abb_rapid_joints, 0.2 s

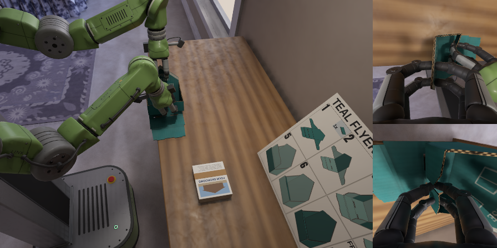R joints -33 -2 19 88 153 96 100, 486 80 783, 34 26 -90, 4 96 29, 0, tips 19 -6 146, 18 6 146, -18 11 147, -18 -7 146. L joints 1 -20 72 56 135 141 -149, 476 163 861, -2 -16 -99, -12 -98 16, 0, tips 18 5 129, 18 -9 129, -18 -9 129, -18 6 127. Torso joints 694. Base. Camera 369 -501 1406, 19 60 -78, 96 -28 1
T_ROB_R: MoveAbsJ [-33.5,-1.6,19.3,88.0,152.7,96.3,99.6], vmax, fine, tool0;
T_ROB_R: g_MoveTo 0.0;
T_ROB_R: Set_thumb [18.7,-5.7,146.2];
T_ROB_R: Set_index [18.4,6.2,146.1];
T_ROB_R: Set_middle [-18.4,10.6,147.3];
T_ROB_R: Set_ring [-18.4,-7.2,145.7];
T_ROB_L: MoveAbsJ [0.7,-19.7,71.9,56.3,135.1,140.7,-149.3], vmax, fine, tool0;
T_ROB_L: g_MoveTo 0.0;
T_ROB_L: Set_thumb [17.6,5.3,128.6];
T_ROB_L: Set_index [18.4,-9.2,128.8];
T_ROB_L: Set_middle [-18.4,-8.6,128.9];
T_ROB_L: Set_ring [-18.4,6.4,126.8];
Set_torso [693.9];
Set_base [0.0,0.0,0.0];

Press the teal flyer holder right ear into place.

T_ROB_R: MoveAbsJ [-32.6,-2.1,20.4,88.2,152.0,98.7,92.5], vmax, fine, tool0;
T_ROB_R: g_MoveTo 37.2;
T_ROB_R: Set_thumb [18.7,-28.1,146.7];
T_ROB_R: Set_index [18.4,29.3,146.5];
T_ROB_R: Set_middle [-18.4,29.7,146.6];
T_ROB_R: Set_ring [-18.4,-30.4,146.7];
T_ROB_L: MoveAbsJ [0.5,-19.7,71.3,56.4,135.5,140.1,-149.2], vmax, fine, tool0;
T_ROB_L: Set_thumb [18.1,-8.7,115.9];
T_ROB_L: Set_index [18.4,11.0,115.8];
T_ROB_L: Set_middle [-17.4,13.1,113.0];
T_ROB_L: Set_ring [-18.4,-9.8,116.8];
